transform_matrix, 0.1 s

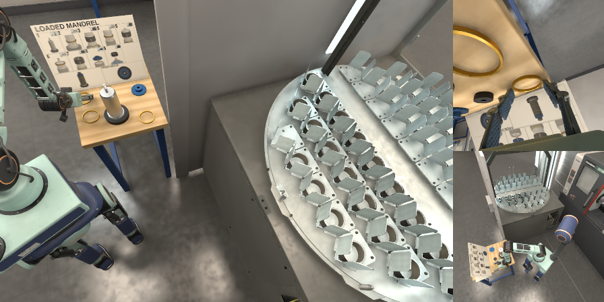R 460 -345 26, 55 -44 -71, 63 78 0, 74. Base. Camera -497 -198 1032, 24 -41 -88, -70 -70 14
matrix: -0.557 0.626 0.546 0.460 0.448 0.780 -0.437 -0.345 -0.699 0.001 -0.715 0.026; gripper: 0.074
base: 0.000 0.000 0.000

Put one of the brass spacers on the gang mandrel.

matrix: -0.557 0.626 0.545 0.460 0.449 0.780 -0.437 -0.345 -0.699 0.001 -0.715 0.030; gripper: 0.065
